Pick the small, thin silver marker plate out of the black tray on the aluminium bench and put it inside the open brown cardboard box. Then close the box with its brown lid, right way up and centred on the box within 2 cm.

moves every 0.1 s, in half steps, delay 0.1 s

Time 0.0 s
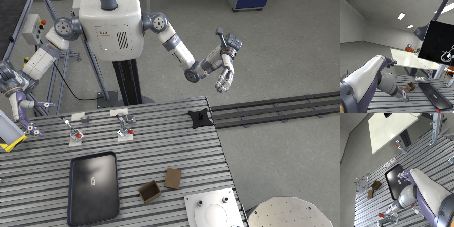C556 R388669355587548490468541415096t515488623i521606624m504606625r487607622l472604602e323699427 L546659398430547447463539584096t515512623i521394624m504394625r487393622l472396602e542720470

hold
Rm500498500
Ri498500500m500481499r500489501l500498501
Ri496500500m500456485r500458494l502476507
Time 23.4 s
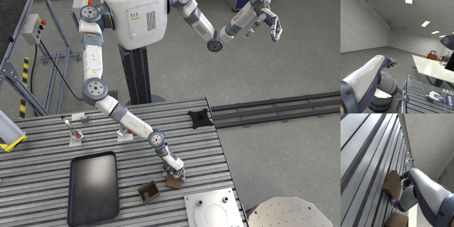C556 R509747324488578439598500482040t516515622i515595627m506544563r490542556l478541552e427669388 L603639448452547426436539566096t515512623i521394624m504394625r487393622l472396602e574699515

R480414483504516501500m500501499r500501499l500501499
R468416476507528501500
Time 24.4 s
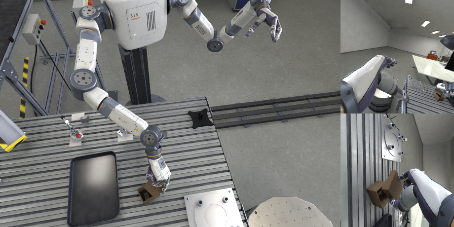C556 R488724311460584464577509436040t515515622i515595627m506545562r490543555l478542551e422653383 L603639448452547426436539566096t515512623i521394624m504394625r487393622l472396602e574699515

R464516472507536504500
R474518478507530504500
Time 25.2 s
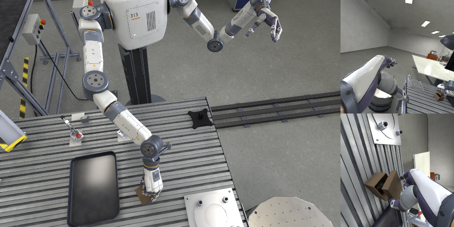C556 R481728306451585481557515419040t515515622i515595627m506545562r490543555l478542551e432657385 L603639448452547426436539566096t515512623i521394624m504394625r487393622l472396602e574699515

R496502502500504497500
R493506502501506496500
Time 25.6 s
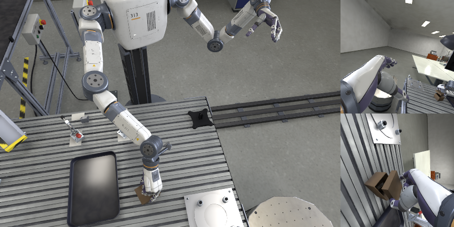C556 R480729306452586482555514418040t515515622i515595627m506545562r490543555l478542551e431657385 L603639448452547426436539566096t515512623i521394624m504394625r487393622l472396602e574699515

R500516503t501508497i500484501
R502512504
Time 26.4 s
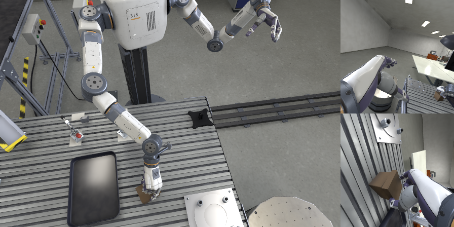C556 R480734308451584475554507416040t517515622i515595626m506545562r490543555l478542551e430659386 L603639448452547426436539566096t515512623i521394624m504394625r487393622l472396602e574700515

R502518504485500503500e507506501
R502518501489500501500t498507497
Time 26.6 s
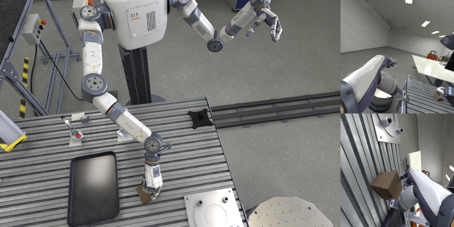C556 R480736309450581470554502416040t517515622i515595626m506545562r490543555l478542551e429661386 L603639448452547426436539566096t515512623i521394624m504394625r487393622l472396602e574700515

hold
hold
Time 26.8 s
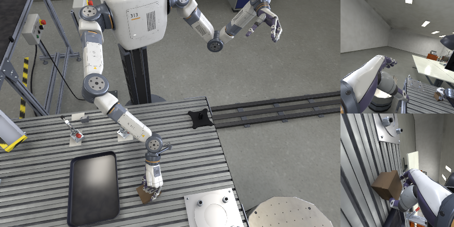C556 R481738309450580467554499416040t516515621i515595626m506545562r490543555l478542551e430661386 L603639448452547426436539566096t515512623i521394624m504394625r487393622l472396602e574700515

hold
Rt501505499i501488502
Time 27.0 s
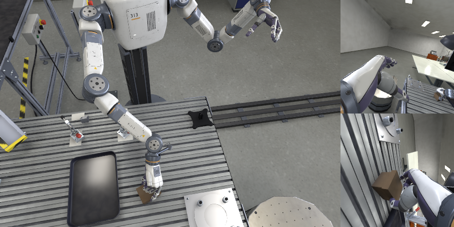C556 R481738309450580467554499416040t516515621i515595626m506545562r490543555l478542551e430661386 L603639448452547426436539566096t515512623i521394624m504394625r487393622l472396602e574700515

Rt499502500i500496501
Rt502499501i500501500
Rt502497501i500503500
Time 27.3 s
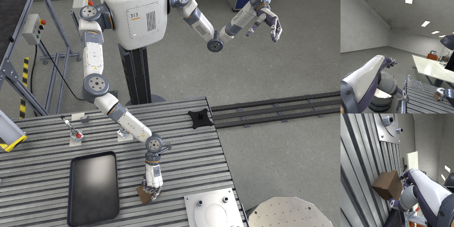C556 R481738309450580467554499416041t516514622i515596626m506545562r490543555l478542551e430661386 L603639448452547426436539566096t515512623i521394624m504394625r487393622l472396602e574700515

Rt502496501i500504499
Rt499483503i500507498m500499505r500499504l500499504
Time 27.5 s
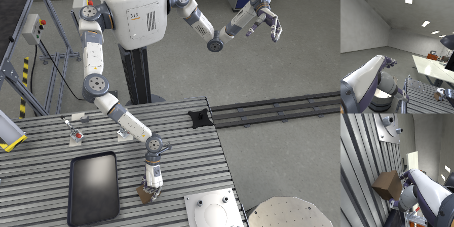C556 R481738309450580467554499416044t517512622i515598626m506545562r490543555l478542551e430661386 L603639448452547426436539566096t515512623i521394624m504394625r487393622l472396602e574700515

Rt498481501m500498507l500499503
Rt498484499i500504499m500498507r500498506l501498505
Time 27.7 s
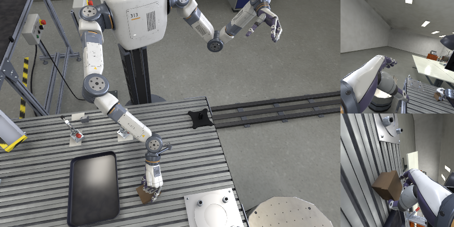C556 R481738309450580467554499416052t517506625i515601625m506545564r490542556l478541552e430661386 L603639448452547426436539566096t515512623i521394624m504394625r487393622l472396602e574700515

Rt499491498m500500506r500499503l500500503
Rm500500505l500501503
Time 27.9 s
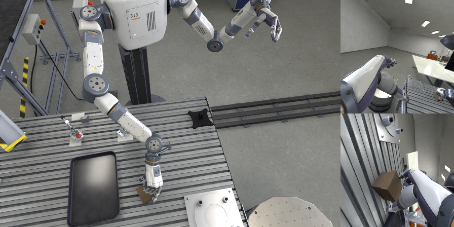C556 R481738309450580467554499416066t515493624i515605624m506543569r490541560l478540554e430661386 L603639448452547426436539566096t515512623i521394624m504394625r487393622l472396602e574700515

Ri500501500r500500502l500500502
hold
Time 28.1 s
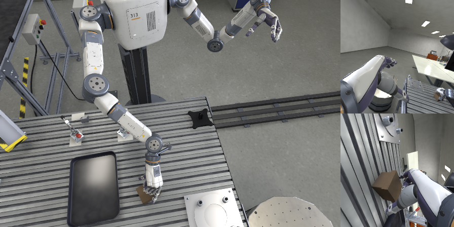C556 R481738309450580467554499416070t515489623i515605624m506543573r490541562l478541556e430661386 L603639448452547426436539566096t515512623i521394624m504394625r487393622l472396602e574700515

Rr500500502
Rr500500502l501500501
R500496500r500500502
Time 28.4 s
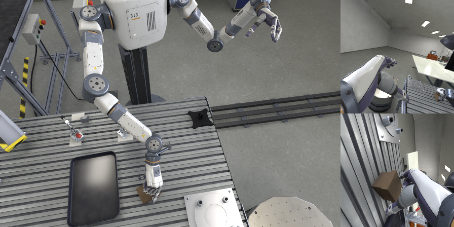C556 R481738309450580467554499416070t515488623i515604624m506543574r490540564l478540558e430661386 L603639448452547426436539566096t515512623i521394624m504394625r487393622l472396602e574700515

R505472504r500500502
R509444508l500499501
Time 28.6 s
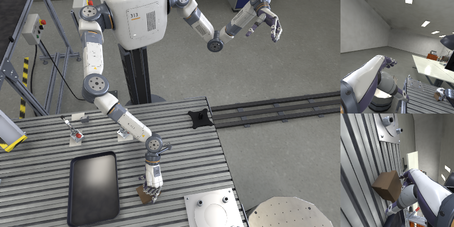C556 R481737309450580467554499416070t515488623i515604624m506543574r490540565l479540559e430661386 L603639448452547426436539566096t515512623i521394624m504394625r487393622l472396602e574700515

R520416514
R524404521
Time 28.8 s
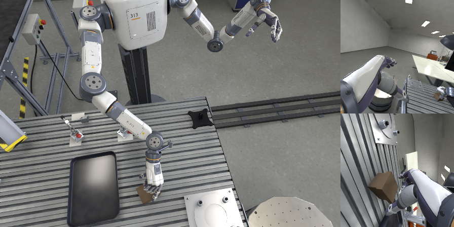C556 R482731310450580467554499416070t515488623i515604624m506543574r490540566l479539559e428658385 L603639448452547426436539566096t515512623i521394624m504394625r487393622l472396602e574700515

R529398522e493444489
R527404521e499444492
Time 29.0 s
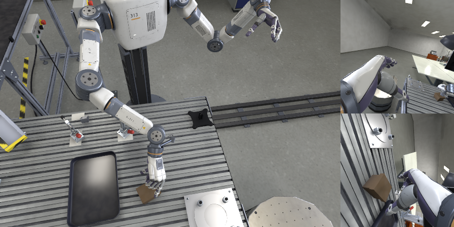C556 R484721312451580467554499416070t515488623i515604624m506543574r490540566l478539560e426654384 L603639448452547426436539566096t515512623i521394624m504394625r487393622l472396602e574700515

R523418517
R517438511
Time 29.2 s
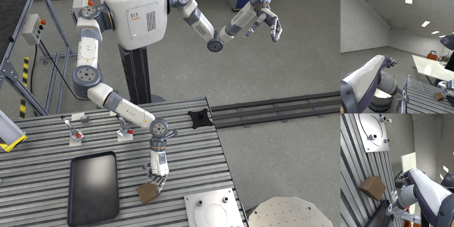C556 R487712314451580466554499416070t515488623i515604624m506543574r490540566l478539560e426648383 L603639448452547426436539566096t515512623i521394624m504394625r487393622l472396602e574700515

R509464505
R503486503
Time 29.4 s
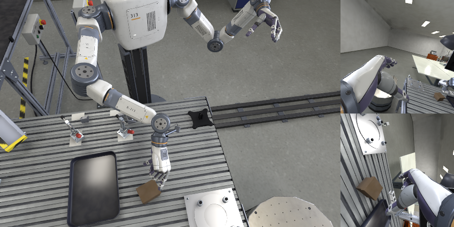C556 R488706315450580467554499416070t515488623i515604624m506543574r490540566l478539560e426645383 L603639448452547426436539566096t515512623i521394624m504394625r487393622l472396602e574700515

hold
hold
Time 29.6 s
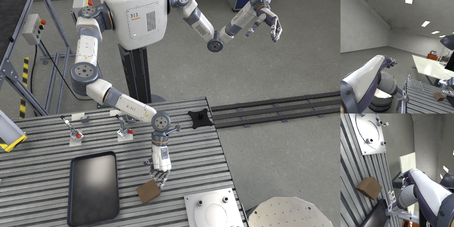C556 R489705315450580467554499416070t515488623i515604624m506543574r490540566l478539560e426644383 L603639448452547426436539566096t515512623i521394624m504394625r487393622l472396602e574700515

hold
hold
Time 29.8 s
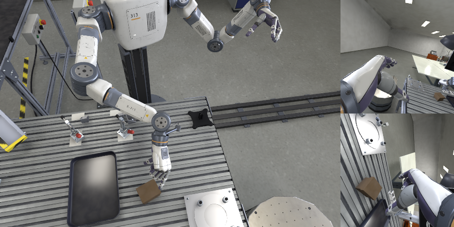C556 R489705315450580467554499416070t515488623i515604624m506543574r490540566l478539560e426644383 L603639448452547426436539566096t515512623i521394624m504394625r487393622l472396602e574700515

hold
hold
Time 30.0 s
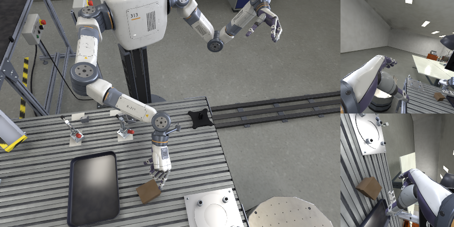C556 R489705315450580467554499416070t515488623i515604624m506543574r490540566l478539560e426644383 L603639448452547426436539566096t515512623i521394624m504394625r487393622l472396602e574700515

hold
hold
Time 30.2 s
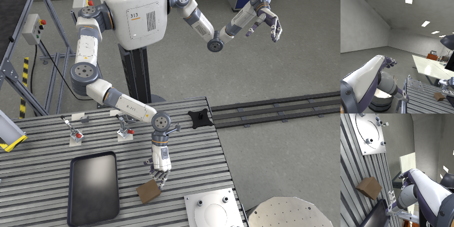C556 R489705315450580467554499416070t515488623i515604624m506543574r490540566l478539560e426644383 L603639448452547426436539566096t515512623i521394624m504394625r487393622l472396602e574700515

done
